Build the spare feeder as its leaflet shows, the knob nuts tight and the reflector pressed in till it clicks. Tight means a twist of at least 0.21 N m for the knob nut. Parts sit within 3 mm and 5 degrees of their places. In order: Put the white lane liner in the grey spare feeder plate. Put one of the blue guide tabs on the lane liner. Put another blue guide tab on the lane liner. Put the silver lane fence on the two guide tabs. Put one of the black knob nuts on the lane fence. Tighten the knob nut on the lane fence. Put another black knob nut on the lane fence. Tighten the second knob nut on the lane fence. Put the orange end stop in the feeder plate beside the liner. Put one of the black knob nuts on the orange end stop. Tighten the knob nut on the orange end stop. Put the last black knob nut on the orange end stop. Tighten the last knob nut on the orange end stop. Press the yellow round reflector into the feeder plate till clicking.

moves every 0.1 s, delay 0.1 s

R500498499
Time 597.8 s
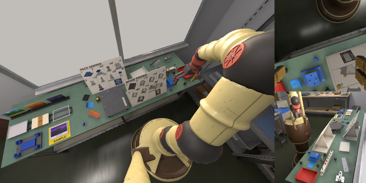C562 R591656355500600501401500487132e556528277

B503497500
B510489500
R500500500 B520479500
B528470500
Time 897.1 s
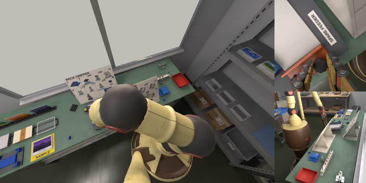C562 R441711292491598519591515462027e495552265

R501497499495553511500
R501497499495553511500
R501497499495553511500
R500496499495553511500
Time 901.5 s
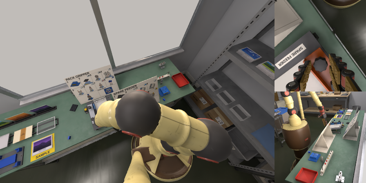C562 R441710292491598519499519402038e501554264

R500498499505449490500
R500499499504449490500
R501499499504449490500
R501499499504449491500
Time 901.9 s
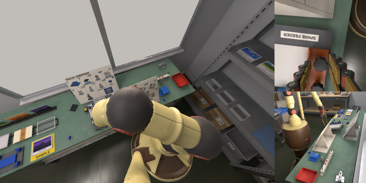C562 R441710292492598518568519430038e496551266

R501498499505449491500
R501498499505449491500
R501498499505449490500
R501499499504449490500
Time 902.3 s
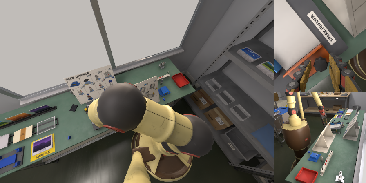C562 R441710292491598518600509497038e491549267

R501499499504449490500
R502499499505449490500
R502498499505449490500
R501498499504451491500
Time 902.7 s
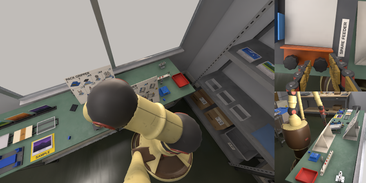C562 R441710291492598518575493566038e487547268

R500500500503462493500
R501501500502476496500
R502500500501488498500
hold
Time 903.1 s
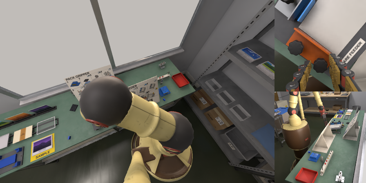C562 R441711292492598518542487590038e485546268

hold
R501499499500501500462
hold
hold
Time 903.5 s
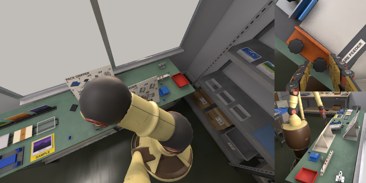C562 R441711292492598518542487590038e484546269

hold
hold
hold
R501498500
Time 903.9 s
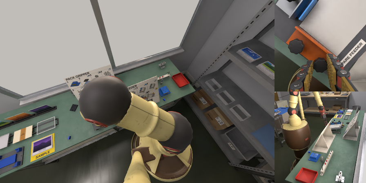C562 R441711292492598518542487590027e485546269

hold
R501498500500502501500
R501498500499513503500
R501498500498527505500
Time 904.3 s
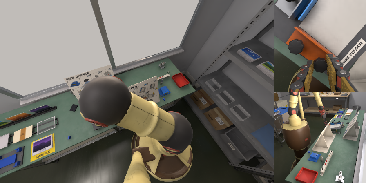C562 R441711292492598518549488586027e485546269

R501498500497540508500
R501498500496549510500
R501498500496553510500
R501498499496554510500
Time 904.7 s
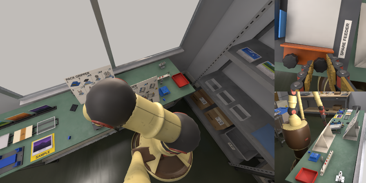C562 R441711292492598518592501539027e488548268

R501498499496554510500
R501497499496554510500
R501497499496553510500
R501498499495553510500
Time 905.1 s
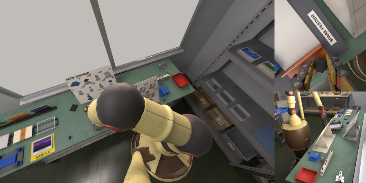C562 R441711292491598519591515462027e493551266

R501498499495553510500
R501498499495553510500
R501498499495553510500
R501498499495553510500
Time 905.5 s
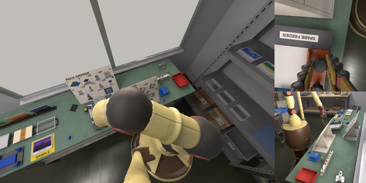C562 R441711292491598519535521409027e498553265

R501498499495553511500
R501498499495553511500
R501498499495553511500
R501498499496553510500
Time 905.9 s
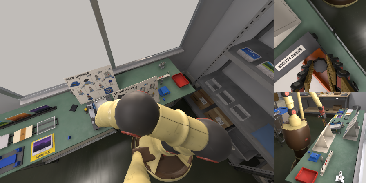C562 R441711292491598519458514410027e502556264

R501498499496553510500
R501498499496553511500
R501498499496553511500
R501497499496553510500
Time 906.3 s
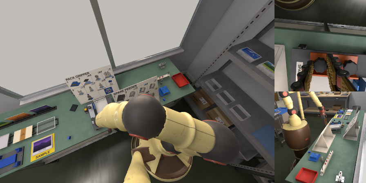C562 R441711292492598520406499466027e506559263

R501497499495553510500
R501497499495554510500
R501497499496554511500
R501497499496553510500
